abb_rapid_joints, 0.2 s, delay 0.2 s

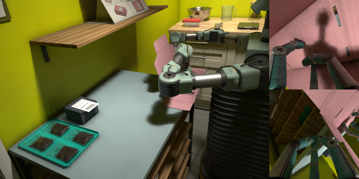R joints 83 43 -81 77 -81 92 80, 545 -158 823, -13 70 -70, -14 69 71, 0, tips 0 -5 146, 6 2 146, -4 3 147. L joints 86 33 -79 124 -122 103 153, 397 56 813, 3 -25 -97, -6 97 -25, 49, tips 0 -22 116, 31 -19 145, -33 -20 147. Torso joints 185. Base. Camera 87 1147 1413, 45 -75 -48, -88 -47 -8
T_ROB_R: MoveAbsJ [82.9,43.4,-80.8,76.5,-80.8,91.9,80.0], vmax, fine, tool0;
T_ROB_R: g_MoveTo 0.0;
T_ROB_R: Set_thumb [0.0,-5.4,145.8];
T_ROB_R: Set_index [5.8,2.4,146.2];
T_ROB_R: Set_middle [-3.8,3.3,147.0];
T_ROB_L: MoveAbsJ [86.4,32.8,-78.8,124.2,-121.6,102.7,152.7], vmax, fine, tool0;
T_ROB_L: g_MoveTo 48.8;
T_ROB_L: Set_thumb [0.0,-21.5,115.9];
T_ROB_L: Set_index [31.2,-19.2,145.2];
T_ROB_L: Set_middle [-33.3,-20.2,146.7];
Set_torso [185.2];
Set_base [0.0,0.0,0.0];

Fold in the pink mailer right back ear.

T_ROB_R: MoveAbsJ [82.8,46.7,-80.0,82.4,-80.6,90.4,83.5], vmax, fine, tool0;
T_ROB_R: g_MoveTo 48.6;
T_ROB_R: Set_thumb [0.0,24.2,122.9];
T_ROB_R: Set_index [-30.8,-17.5,108.9];
T_ROB_R: Set_middle [32.5,-18.6,107.5];
T_ROB_L: MoveAbsJ [85.9,32.4,-79.8,123.7,-122.0,102.8,152.6], vmax, fine, tool0;
T_ROB_L: g_MoveTo 48.5;
T_ROB_L: Set_thumb [0.0,-21.4,116.1];
T_ROB_L: Set_index [30.9,-19.0,146.1];
T_ROB_L: Set_middle [-34.0,-19.2,147.6];
Set_base [0.3,0.0,0.0];
